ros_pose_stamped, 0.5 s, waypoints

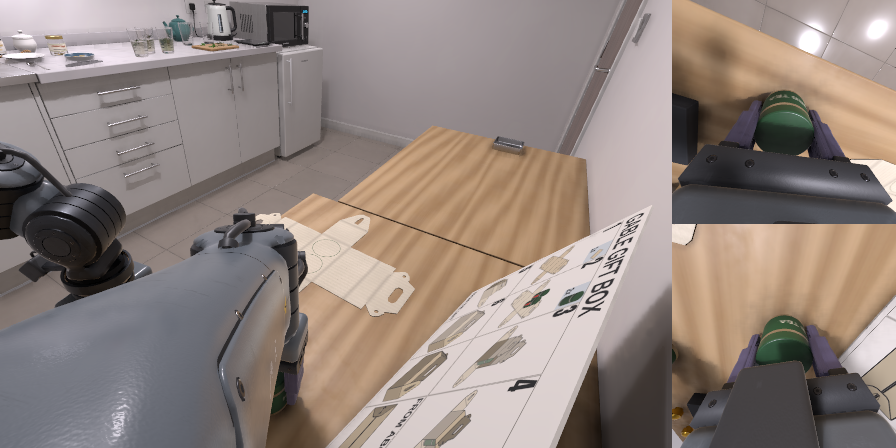R 274 -74 27, 0 0 -100, 34 -94 0, 60. L 214 116 27, 0 0 -100, 98 17 0, 59. Base. Camera 95 -259 451, 73 40 -56, 52 -85 6
right_pose: {position: {x: 0.2743, y: -0.0740, z: 0.0273}, orientation: {x: -0.985, y: -0.174, z: 0.001, w: 0.002}}
right_gripper: {position: 0.0602}
left_pose: {position: {x: 0.2144, y: 0.1160, z: 0.0269}, orientation: {x: 0.642, y: 0.766, z: 0.000, w: 0.000}}
left_gripper: {position: 0.0586}
base: {forward: 0.0000, left: 0.0000, turn_left: 0.000}

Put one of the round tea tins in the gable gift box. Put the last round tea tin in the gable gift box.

right_pose: {position: {x: 0.2747, y: -0.0733, z: 0.0363}, orientation: {x: -0.985, y: -0.174, z: 0.001, w: 0.002}}
right_gripper: {position: 0.0533}
left_pose: {position: {x: 0.2154, y: 0.1162, z: 0.0412}, orientation: {x: 0.654, y: 0.757, z: 0.000, w: 0.000}}
left_gripper: {position: 0.0535}
